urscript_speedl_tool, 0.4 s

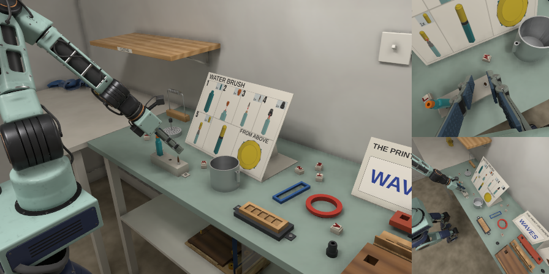R -142 533 1067, 52 80 31, 52 -1 -86, 30. Base. Camera 638, -3 43 90, 100 7 0

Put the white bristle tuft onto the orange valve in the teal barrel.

speedl(in_tool([-0.054, 0.010, 0.073, 0.00, 0.00, 0.00]), a=5)
rq_move(199)
set_base([0.000, 0.000, 0.000])
